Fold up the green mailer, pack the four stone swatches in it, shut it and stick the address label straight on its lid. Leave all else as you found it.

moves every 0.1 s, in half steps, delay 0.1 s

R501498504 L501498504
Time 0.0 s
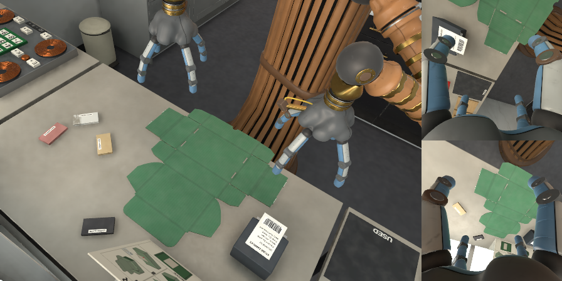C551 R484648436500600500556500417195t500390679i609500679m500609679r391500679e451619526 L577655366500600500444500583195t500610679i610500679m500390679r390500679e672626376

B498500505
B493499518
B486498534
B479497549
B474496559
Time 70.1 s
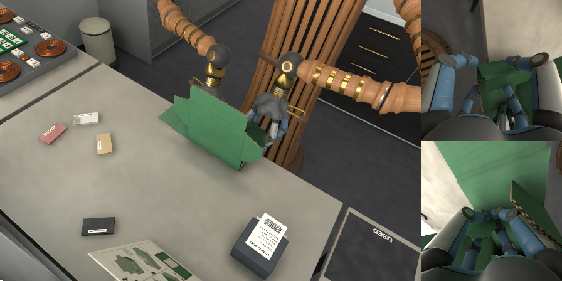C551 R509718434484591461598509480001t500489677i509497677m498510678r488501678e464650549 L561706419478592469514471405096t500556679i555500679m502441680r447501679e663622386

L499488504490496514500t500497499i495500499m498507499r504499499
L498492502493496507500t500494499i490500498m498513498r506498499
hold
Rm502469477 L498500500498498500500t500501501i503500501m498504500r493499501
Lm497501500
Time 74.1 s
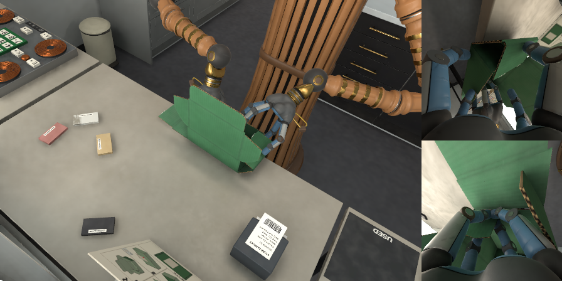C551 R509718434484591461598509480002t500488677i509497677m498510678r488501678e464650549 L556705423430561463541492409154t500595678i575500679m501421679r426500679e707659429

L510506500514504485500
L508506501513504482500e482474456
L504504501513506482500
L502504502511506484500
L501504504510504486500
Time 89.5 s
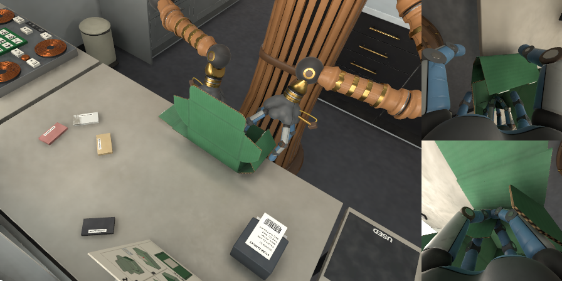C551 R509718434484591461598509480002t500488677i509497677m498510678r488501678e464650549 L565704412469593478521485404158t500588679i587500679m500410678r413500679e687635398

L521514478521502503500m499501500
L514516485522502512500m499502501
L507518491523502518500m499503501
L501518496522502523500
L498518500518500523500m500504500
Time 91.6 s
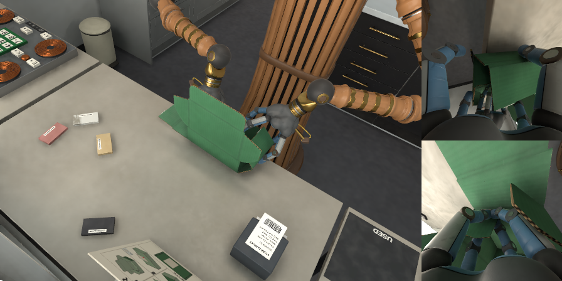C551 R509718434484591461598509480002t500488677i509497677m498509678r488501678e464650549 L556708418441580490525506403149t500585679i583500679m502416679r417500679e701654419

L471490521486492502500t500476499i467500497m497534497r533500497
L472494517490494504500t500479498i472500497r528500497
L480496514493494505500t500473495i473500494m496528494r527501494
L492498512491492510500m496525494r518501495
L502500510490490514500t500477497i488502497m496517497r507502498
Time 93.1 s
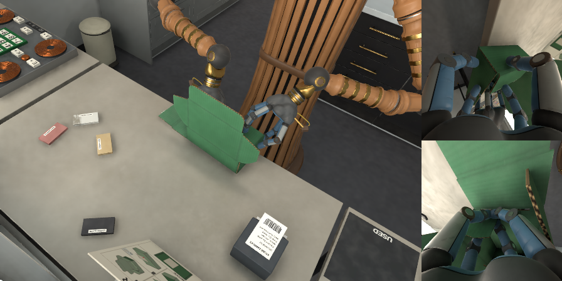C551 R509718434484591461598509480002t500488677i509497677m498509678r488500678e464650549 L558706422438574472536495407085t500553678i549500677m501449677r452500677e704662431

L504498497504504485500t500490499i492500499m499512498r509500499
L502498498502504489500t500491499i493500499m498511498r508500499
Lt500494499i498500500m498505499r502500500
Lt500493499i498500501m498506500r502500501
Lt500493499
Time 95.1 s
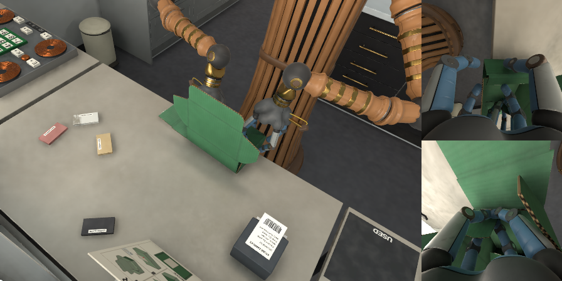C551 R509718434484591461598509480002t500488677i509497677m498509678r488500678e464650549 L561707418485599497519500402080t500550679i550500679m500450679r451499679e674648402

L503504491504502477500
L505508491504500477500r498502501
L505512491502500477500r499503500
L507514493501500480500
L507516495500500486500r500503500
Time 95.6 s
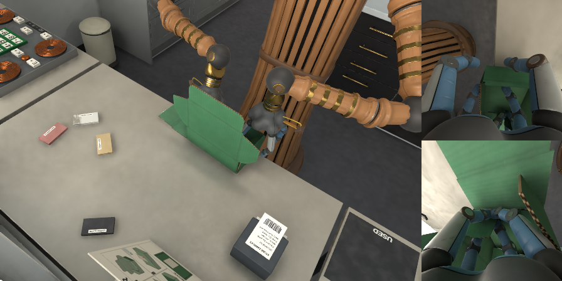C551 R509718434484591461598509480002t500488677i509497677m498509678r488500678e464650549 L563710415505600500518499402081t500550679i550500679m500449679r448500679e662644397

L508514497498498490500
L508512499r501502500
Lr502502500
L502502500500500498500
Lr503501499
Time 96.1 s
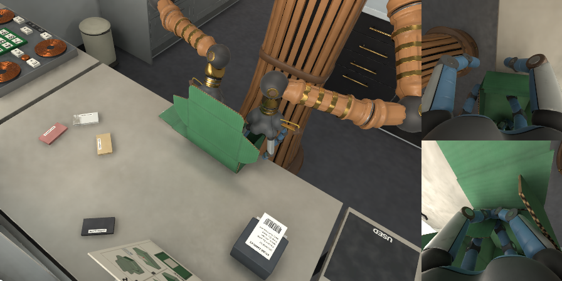C551 R509718434484591461598509480002t500488677i509497677m498509678r488500678e464650549 L564712415510600499519497402082t500550679i550500679m500449679r448501679e660644397

hold
L502500500r503501499
L505500493498506500500r503501500
L508500486498510500500r504501500
R498520502 L509500484498510502500r504501499
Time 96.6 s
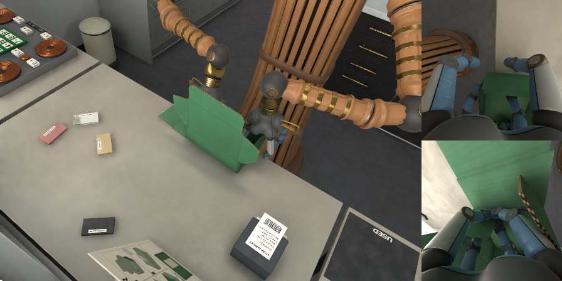C551 R509718434484591461598509480002t500488677i509497677m498509678r488500678e464650549 L565712413510600498515497401082t500550679i550500679m500449679r449500679e661643396

R496520503 L509498484498508502500
L509496490498498500500
R495520505 L510496496498486500500
L508496499500480500500
L508496499500480500500r505505499
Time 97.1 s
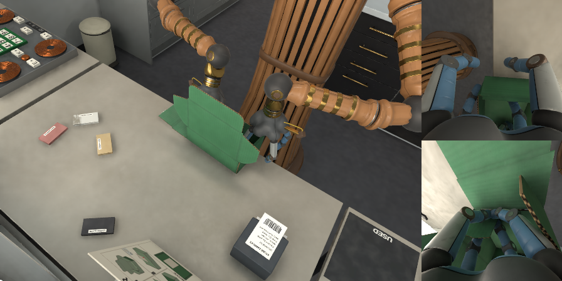C551 R509718434484591461598508480002t500488677i509497677m498510678r488501678e464650550 L567712411509600498519496402082t500550679i550500679m500449679r447496679e664643397

L508496499500482500500r507506499
L508496499498486500500r509508498
Lr511508498
Lr513509497
Lr514510497
Lr515511496
Lr516512496
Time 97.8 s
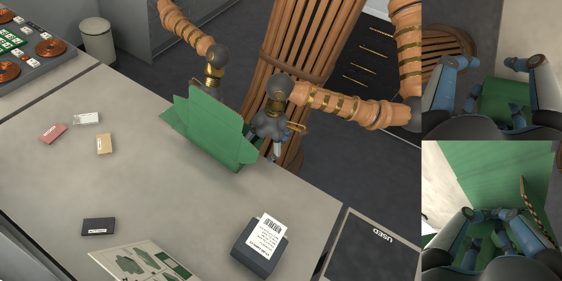C551 R509718434485591461598508480002t500488677i509498677m498510678r488501678e464650550 L568712411509600499527496404082t500550679i550500679m500449679r444494680e665645398

L507504495500496500500r517512495
L509512492502498498500r518513495
L509516494r518514495
L509518494502500498500r518514495
L511520494501500496500r518515496
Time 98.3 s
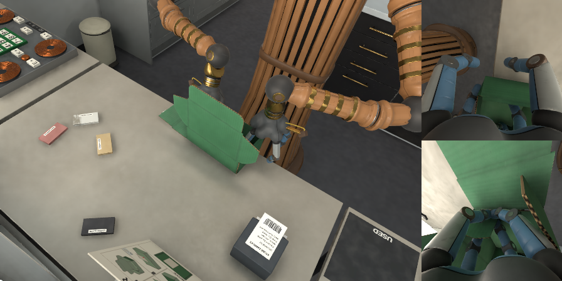C551 R509718434485591460598508480002t500488677i509498677m498510678r488501678e464650550 L567713411508600500525498403082t500550679i550500679m500449679r447494678e665645398

L511518494501500496500r517516496
L509516494499500496500r517517496
L509514494499498494500r517518496
L509512494r517518497
Lr516519497
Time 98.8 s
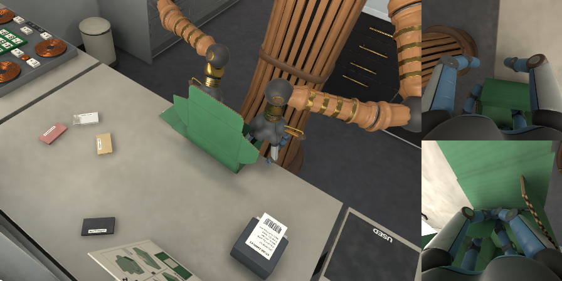C551 R509718434485591460598508480002t500488677i509498677m498510678r488501678e464650550 L567716412508600500522498402082t500550679i550500679m500449679r450496677e665646399

Lr516520497
hold
Lr515520497
L515512491501492494500r515520497
L515516491503488493500r515521497
L515516491503486493500
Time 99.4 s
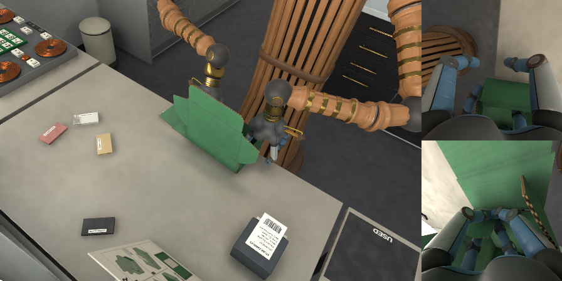C551 R509718434485591460598508480002t500488677i509498677m497510678r488501678e464650550 L567717412508600502523500403082t500550679i550500679m500449679r449498679e665646399

L517514491503486491500
L517516491r516522496
R496520503 L515516491501494492500
R498520502 L513512492499502492500r516523496
R500520502 L509508492497510492500
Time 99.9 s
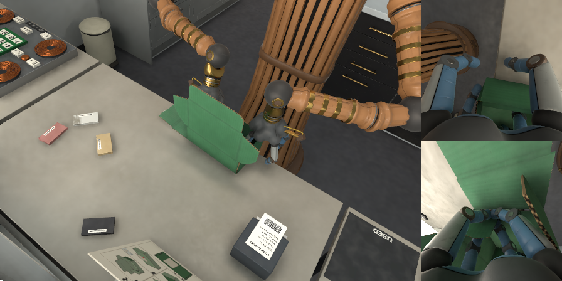C551 R509718434485591460598508480002t500488677i509498677m497510678r488501678e464650550 L567717413508600502523500403082t500550679i550500679m500449679r449500679e665647399

L503504493495514495500r516521496
R502520500 L501502496495514495500r515519495
L498498502495510497500
L493494509494506501500r512515495
L493492509494502503500r511510495
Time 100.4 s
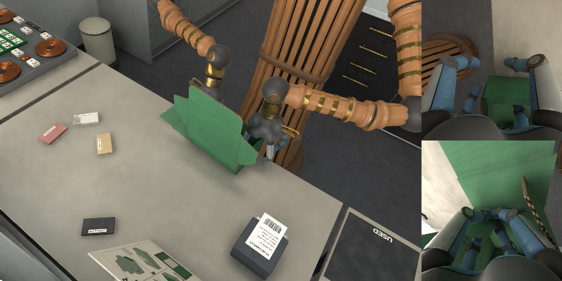C551 R509718434484591461598508480002t500488677i509498677m497510678r488500678e464650549 L565716413508600497509496400082t500550679i550500679m500449679r455515678e662644397

L493492509494500503500r508505496
L497494507496500501500r506501497
Lr503498499
Lr500495500
Lr498494500
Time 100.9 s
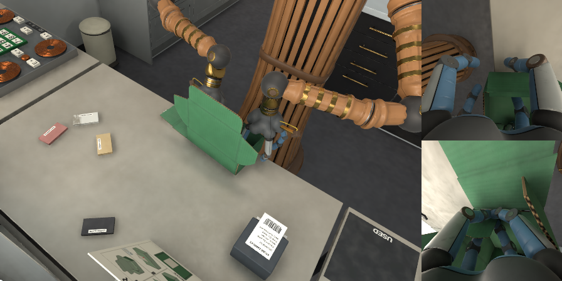C551 R509718434484591461598508480002t500488677i509498677m497510678r488500678e464650549 L565715414507600494508494401082t500550679i550500679m500449679r458516676e661644397

Lr497494501
Lr496494501
L500500500r496495501
Lr496495501
Lr497496501
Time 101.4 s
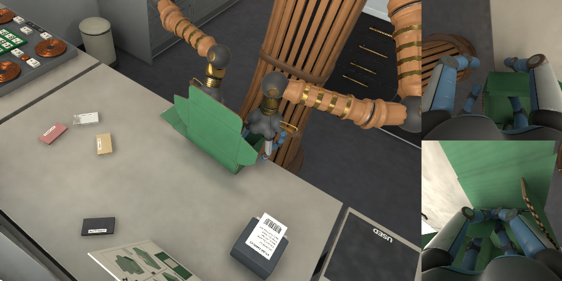C551 R509718434484591461598508480002t500488677i509498677m497510678r488500678e464650549 L564715414507600494508494401082t500550679i550500679m500449679r452506678e661644397

Lr498495501
Lr498494501
Lr499495501
Lr499496500
hold
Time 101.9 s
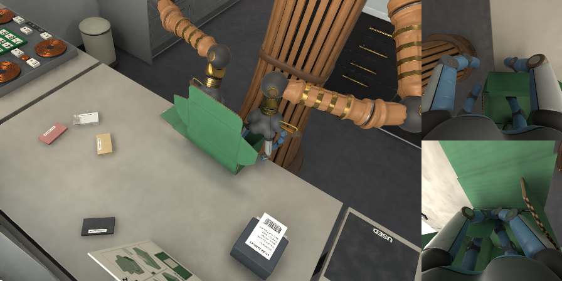C551 R509718434484591461598508480002t500488677i509498677m497510678r488500678e464650549 L564715414507600494508494401082t500550679i550500679m500449679r449498679e661644397

Lr501500500
Lr501501500
L502498500r502502500
L503490491500502500500r502502500
L506482485500504500500r502503500
L509482482498500502500r503505499
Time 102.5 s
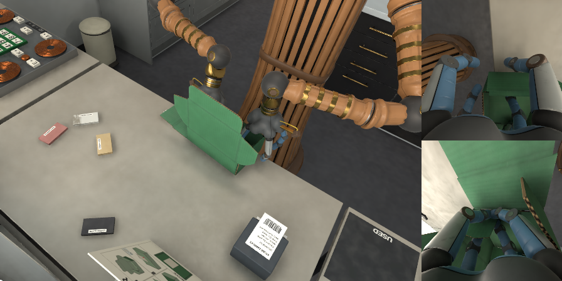C551 R509718434484591461598508480002t500488677i509498677m497510678r488500678e464650549 L565714413507600494507494400082t500550679i550500679m500449679r448497679e662642396

L514488485496496503500r503504499
L514492489496494503500r503504499
L513494494494492503500
L513496494494494503500r504504499
L511496494496496503500
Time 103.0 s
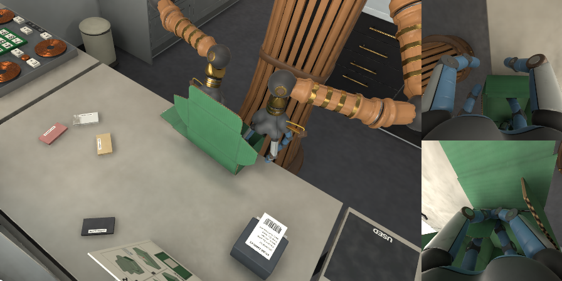C551 R509718434484591461598508480002t500488677i509498677m497510678r488500678e464650549 L568711410504600491511491401082t500550679i550500679m500449679r447498679e667642396

L508496497r507505499
L504498497500498500500r509506498
L502506498502500498500r510507497
L500512498502502498500r511507497
L500514498502502498500r511508497
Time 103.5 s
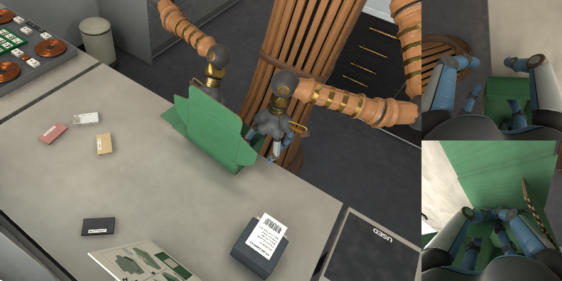C551 R509718434484591461598508480002t500488677i509498677m497510678r488500678e464650549 L568711410504600491511491401082t500550679i550500679m500449679r445498680e668642397

L502516500504502497500r511507498
L502516500503502495500r510507498
L502516500503502495500
L502514498
L502510498502500498500r508505499
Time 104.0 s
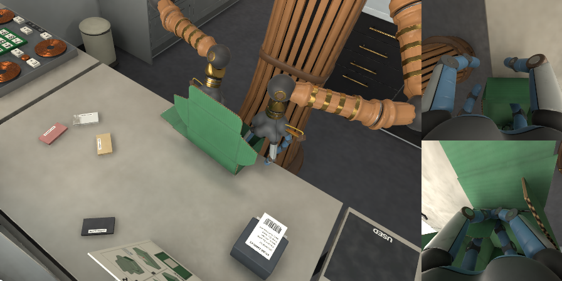C551 R509718434484591461598508480002t500488677i509498677m497510678r488500678e464650549 L568715410506600494507494400082t500550679i550500679m500449679r451501678e666643397

hold
Lr506505500
hold
Lr505505500
L504500497500504498500t500503500i503500500m500498500r501504500
L503490493500516498500t500505500i506500500m500495500r498504500
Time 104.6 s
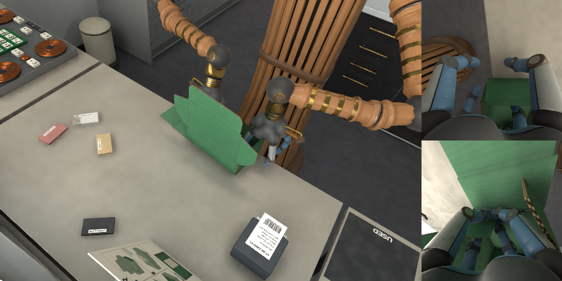C551 R509718434484591461598508480002t500488677i509498677m497510678r488500678e464650549 L567715410506600495505494400082t500551679i550500679m500449679r451501679e666642397

L503482491498528498500t500502500i503500500m500498500r500504500
L502482489496534499500t500505499i506500499m500494499r495504499
L504486487494534501500t500502500i502500500m500498500r498502499
Rt500501499i497502498m503495497r505500497 L506488485494534503500t500507500i507500500m500493500r492501499
Rt500508495i485502491m503483490r517500490 L506490485494534503500t500502500i502500500m500497500r496501499
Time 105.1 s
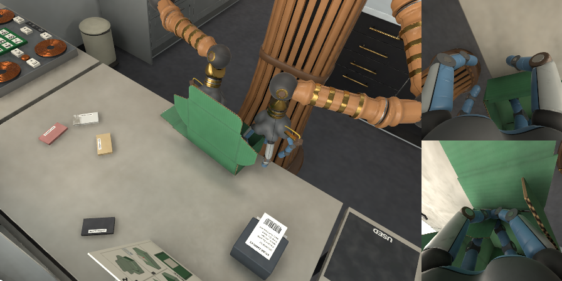C551 R509718434484591461598508480002t500488677i509498677m497510678r488500678e464650549 L568712406503599489475490404095t500557679i557500679m500443679r443503679e667634392

Rt500516489i475502482m503472480r528500480 L503490483490534504500t500507500i507500500m500493500r492500499
Rt500519488i472503480m503469478r532500478 L501490484489532504500t500502500i503500500m500497500r497500499
L502492486489532504500t500507500i507500500m500493500r493500499
L502492486487532504500t500503500i504500500m500497500r498500500
Rm503470478 L500492486487532504500t500506500i507500500m500494500r496499500
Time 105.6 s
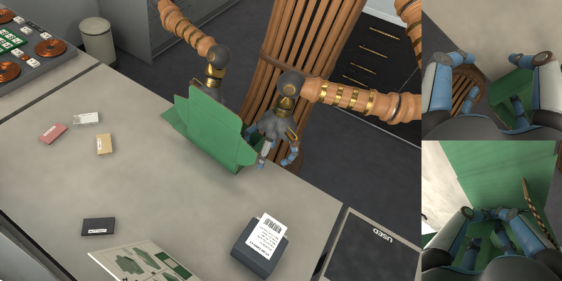C551 R509718434484591461598508480002t500487677i509497677m497509678r488500678e464650549 L568709402495598479446480418110t500565679i565500679m500435679r430502678e671626389

L498492488487532504500t500503500i504500500r500499500
L498492488485530505500t500505500i505500500m500494500r498499500
L498492490482530503500r500499500
L497490492480530503500t500505500i504500500m500495500r499498500
L495490493480530503500i504500500
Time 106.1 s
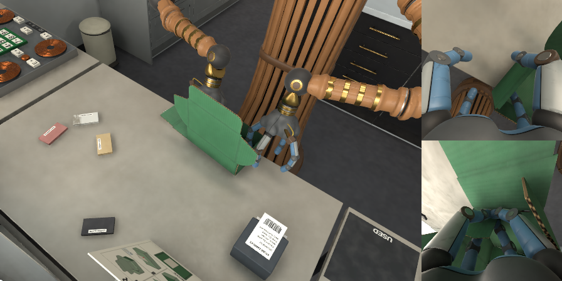C551 R509718434484591461598508480002t500487677i509497677m497509678r488500678e464650549 L567707398484593467426466442122t500571679i570500679m500429679r424501678e673618386

L494492491482530501500
L492492491484530499500r503498500
L489490494483530495500r504497500
L487490494485530493500r506497501
L485490496488530490500
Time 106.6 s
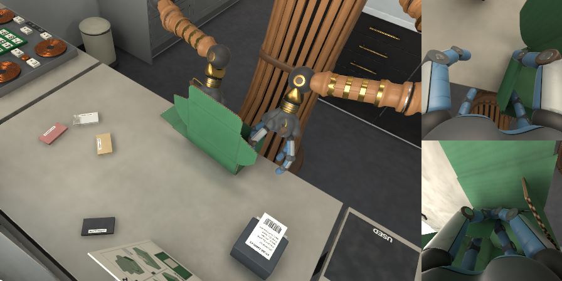C551 R509718434484591461598508480002t500487677i509497677m497509678r488500678e464650549 L563705395475588459412462471127t500573679i573500679m500427679r423501679e670609383

L487492496490526490500r507497500
L489494496492522491500r507498500
L493494495495516493500r507498500
Lr508498500
hold
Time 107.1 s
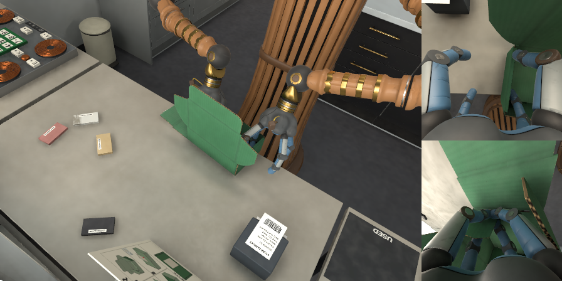C551 R509718434484591461598508480002t500488677i509497677m497509678r488500678e464650549 L561703394474587458406467490127t500573679i573500679m500427679r424500679e665602381

L502500500r509498499
hold
L502500498502500498500r509498499
L501502496507502493500
L501504494512502488500
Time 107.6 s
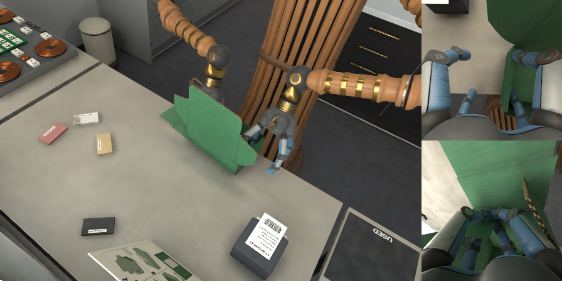C551 R509718434484591461598508480002t500488677i509497677m497509678r488500678e464650549 L561704394476588460405469490127t500573679i573500679m500427679r425501679e664601381

L501504494512504486500r509497500
L501504496508504488500
L504508499505502493500
L506512501505500493500r509496499
L508514501r509495499
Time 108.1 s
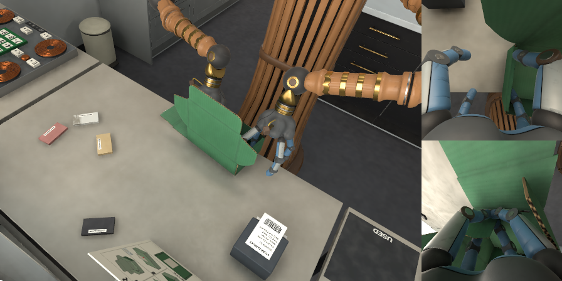C551 R509718434484591461598508480002t500488677i509497677m497509678r488500678e464650549 L561704394480592466404475490128t500575679i573500679m500427679r427502679e662597380

Le494504499
L506512501
L506512501503502491500r507494499
Lt500497501
Lr507493499
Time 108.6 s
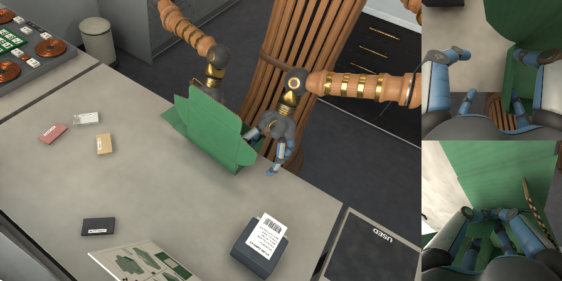C551 R509718434485591461598508480002t500488677i509497677m497509678r488500678e464650549 L561704394479592466404474490129t500575679i573500679m500427679r427502679e663598380

Lt500496501
hold
L506510499r506492499
L504506499501500494500t500496500
L504504497497498496500
L504502499497498496500t500496500
L504500499499498496500
L502500500500498498500
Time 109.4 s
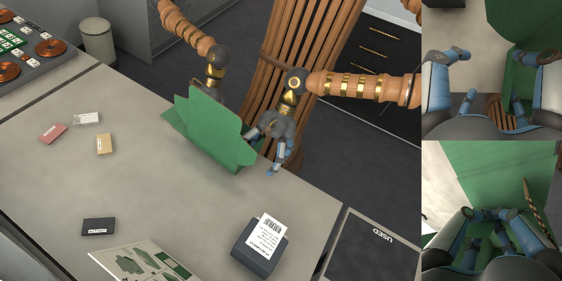C551 R509718434485591461598508480002t500488677i509497677m497509678r488500678e464650549 L561704394478591465404473489127t500573679i573500679m500427679r427500679e664599380

hold
L504502501500498498500r506495500
Lt500499500r506496500
hold
hold
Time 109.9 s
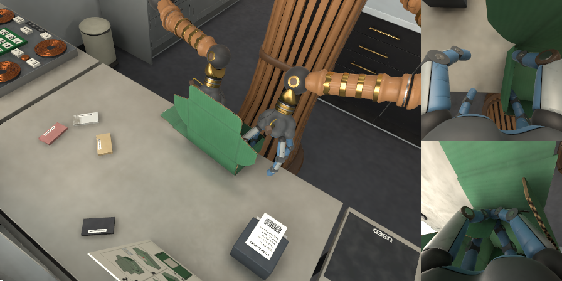C551 R509718434485591461598508480002t500488677i509497677m497509678r488500678e464650549 L560704394478591464405472487126t500572679i573500679m500427679r427498679e663600380

L502500502500498498500t500500501r505497500
hold
L503502504500498500500r505498500
L503502504502496500500r504498500
Lt500500499
L502502502500498500500r503499500
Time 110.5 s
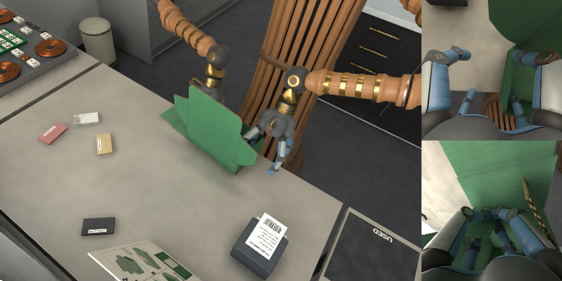C551 R509718434484591461598508480002t500488677i509497677m497509678r488500678e464650549 L561704395479591464405472484126t500573680i573500679m500427679r428498679e663601380

L503502504500498500500
Lr502499500
Lr502499500
hold
Lr501499500
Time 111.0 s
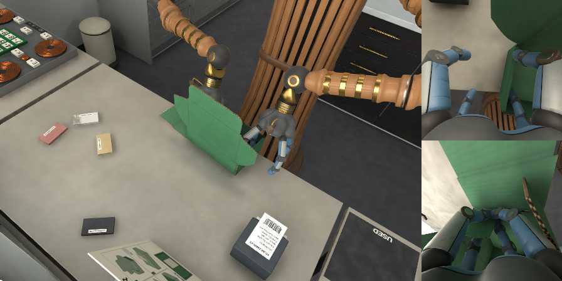C551 R509718434484591461598508480002t500488677i509497677m497509678r488500678e464650549 L561704395479591464406471483127t500573679i573500679m500427679r428500679e664601381

hold
Lr500499500
L502506502503500495500
L505508503505500495500
L505510503505500495500t500499500
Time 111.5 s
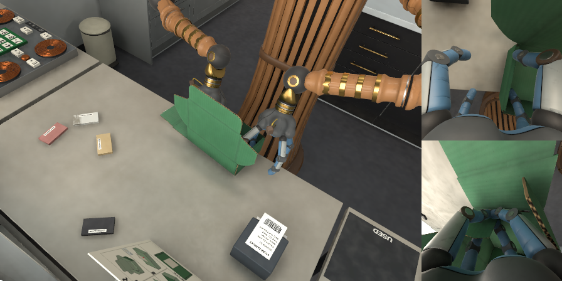C551 R509718434484591461598508480002t500488677i509497677m497509678r488500678e464650549 L561704395480592465405473482128t500574679i573500679m500427679r428501679e664601380

L505512503r500497499
L505512503503502493500
L507512503t500497501
L504512501t500495501
Lt500494501r501498500
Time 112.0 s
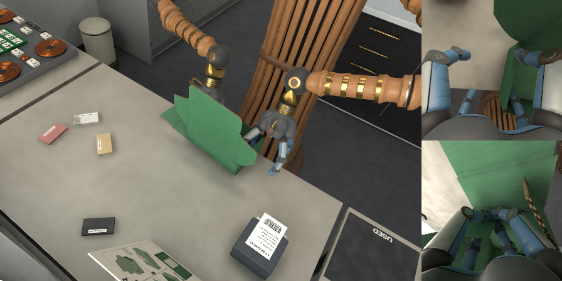C551 R509718434484591461598508480002t500488677i509497677m497509678r488500678e464650549 L562705395479592467406472482131t500578678i573500679m500427679r426500678e665601381

Lt500496501i496500500m500504500r505500501
Lt500493500i491500499m500509499r510500500
Lt500491500i488500499m500512499r512500500
Lt500492500i493500500m500507500r510500500
Lt500491500
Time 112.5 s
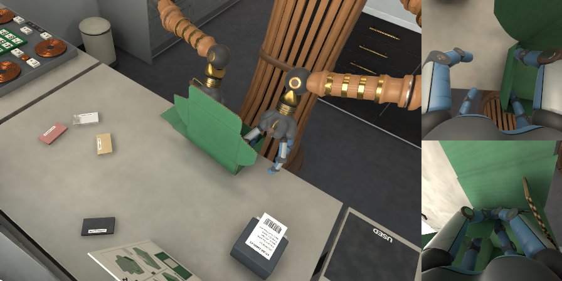C551 R509718434484591461598508480002t500488677i509497677m497509678r488500678e464650549 L562705395479592467406472482121t500577678i564500678m500436678r431500679e665601381

Lt500492500m500499500r505500499
L506512501t500493500i502500500m500498500r503500499
L507516503502500489500t500494500i503500500m500497500r502500500
L509518503m500497500
L509520503504500489500t500494501i503500500m500497500r501499500
L509522503
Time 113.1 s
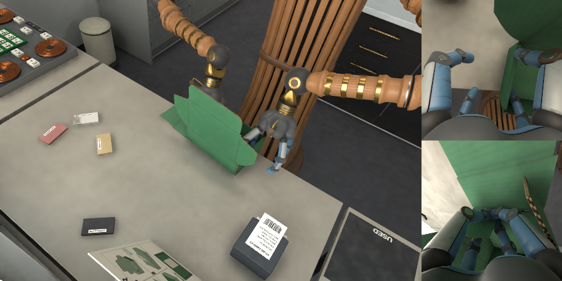C551 R509718434484591461598508480002t500488677i509497677m497509678r488500678e464650549 L562705396479592467406472482125t500579678i565500679m500434678r431502679e665601381

L509522503i502500500
Lm500499500
Lr501498500
Li501500500m500499500
hold
hold
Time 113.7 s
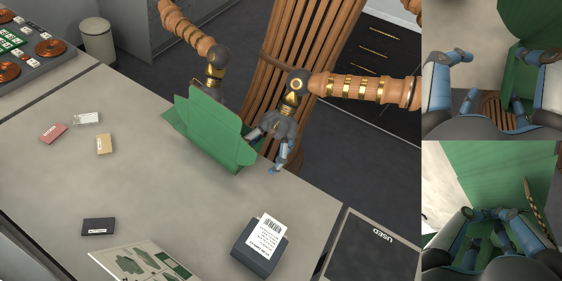C551 R509718434484591461598508480002t500488677i509497677m497509678r488500678e464650549 L562706396478592467406471482129t500581678i568500678m500433678r431502679e666602381

L502514500502500487500
L496506499499500492500
L491494497497498494500t500486500i492500499m500508499r509498499
L490484500497496494500t500479499i480500497m500520497r522499497
L491468506501492496500t500474496i469500493m500531493r533500493
L493452509508486497500t500479496i473500493m500527493r532499492
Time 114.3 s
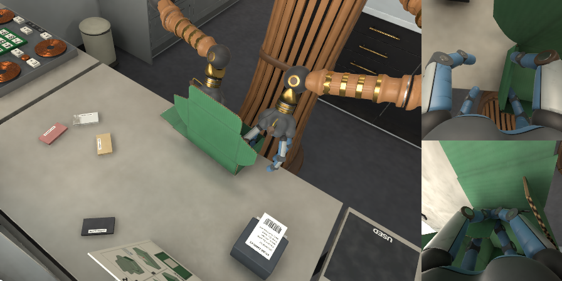C551 R509718434485591461598508480002t500488677i509497677m497509678r488500678e464650549 L560702396479592465407471479089t500558677i550500676m500450676r442502678e663601380

L497448509513476496500t500478494i474500492m500526492r535498489
L501454508518468497500t500506503i512500506m500488506r495497503
L501468508516462501500t500509505i518500508r487499506
L497482507513458504500t500509505i516500507m500484507r485500507
L493490505511456506500t500498501
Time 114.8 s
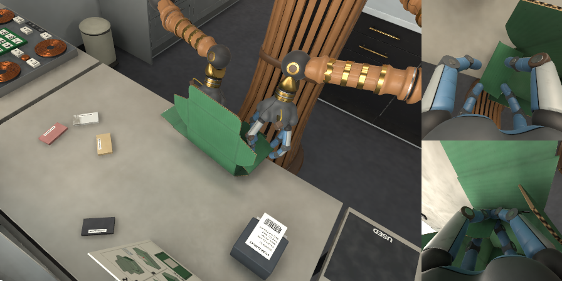C551 R509718433484591461598508480002t500488677i509497677m497509678r488500678e464650549 L560692398488596474419475447083t500554679i549500678m500451678r450500678e663601380

L491496506510454509500t500495500i499500500
L491496506510454509500t500495500i496500500m500504500r504500500
L491496508510456509500t500495500r504500500
L489498508507456507500t500495500i496500500m500504500r504500500
L485498509507456507500t500495500i495500500m500504500r505500500
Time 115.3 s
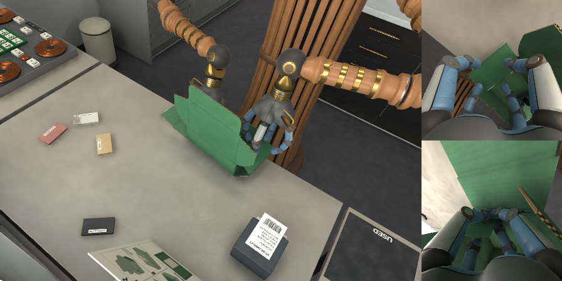C551 R509718433484591461598508480002t500488677i509497677m497509678r488500678e464650549 L558691400491597478452477416072t500546679i545500678m500455678r455500679e662610382

L486500511510456509500t500495500m500504500
L488500510510456509500t500495500i496500500m500504500r505500500
L490500510508458509500t500495500i496500500m500504500r504500500
L491498510507460507500t500495500i496500500m500504500r504500500
L493498509507466507500t500495500i496500500m500504500r504500500
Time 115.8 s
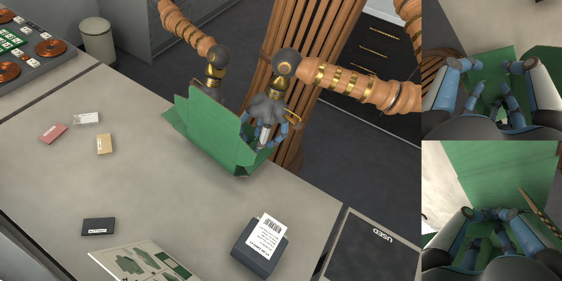C551 R509718433484591461598508480002t500488677i509497677m497509678r488500678e464650549 L555691402492598483492483402058t500538679i539500679m500460678r461500679e660620385

L493500509505472505500i496500500m500504500r504500500
L495502507503482504500t500499500i499500500m500501500r501500500
Lt500496498i494500498m500506498r506500498
L500498502500500500500t500500501i498500500m500502500r502500500
L500498502t500497499i496500499m500503499r504500499
